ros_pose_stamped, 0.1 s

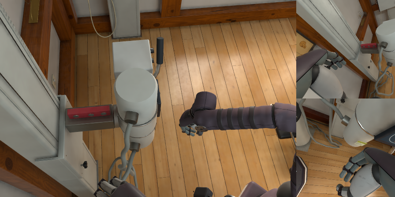R 483 -217 944, -45 -16 -88, 82 33 -47, 14, tips 15 28 140, 21 57 141, 4 56 141, -12 57 136, -27 60 121. L 440 215 1462, 0 0 -100, -100 0 0, 114, tips 15 24 137, 21 -109 141, 4 -109 140, -13 -110 136, -28 -111 118. Camera 377 258 2114, 28 -36 -89, -78 -63 1
right_pose: {position: {x: 0.4829, y: -0.2168, z: 0.9442}, orientation: {x: -0.544, y: -0.803, z: 0.198, w: 0.144}}
right_gripper: {position: 0.0136}
right_thumb: {thumb_x: 0.0154, thumb_y: 0.0276, thumb_z: 0.1400}
right_index: {index_x: 0.0209, index_y: 0.0570, index_z: 0.1409}
right_middle: {middle_x: 0.0042, middle_y: 0.0555, middle_z: 0.1408}
right_ring: {ring_x: -0.0124, ring_y: 0.0568, ring_z: 0.1360}
right_little: {little_x: -0.0272, little_y: 0.0596, little_z: 0.1209}
left_pose: {position: {x: 0.4400, y: 0.2149, z: 1.4623}, orientation: {x: 0.707, y: -0.707, z: -0.001, w: 0.001}}
left_gripper: {position: 0.1142}
left_thumb: {thumb_x: 0.0150, thumb_y: 0.0244, thumb_z: 0.1374}
left_index: {index_x: 0.0210, index_y: -0.1092, index_z: 0.1406}
left_middle: {middle_x: 0.0040, middle_y: -0.1093, middle_z: 0.1405}
left_ring: {ring_x: -0.0125, ring_y: -0.1100, ring_z: 0.1359}
left_little: {little_x: -0.0281, little_y: -0.1111, little_z: 0.1181}

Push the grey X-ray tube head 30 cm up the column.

right_pose: {position: {x: 0.4986, y: -0.2197, z: 0.8786}, orientation: {x: -0.536, y: -0.819, z: 0.161, w: 0.125}}
right_gripper: {position: 0.0057}
right_thumb: {thumb_x: 0.0154, thumb_y: 0.0326, thumb_z: 0.1400}
right_index: {index_x: 0.0209, index_y: 0.0510, index_z: 0.1409}
right_middle: {middle_x: 0.0042, middle_y: 0.0505, middle_z: 0.1408}
right_ring: {ring_x: -0.0124, ring_y: 0.0518, ring_z: 0.1360}
right_little: {little_x: -0.0272, little_y: 0.0536, little_z: 0.1209}
left_pose: {position: {x: 0.4402, y: 0.2149, z: 1.4622}, orientation: {x: 0.707, y: -0.707, z: 0.000, w: 0.001}}
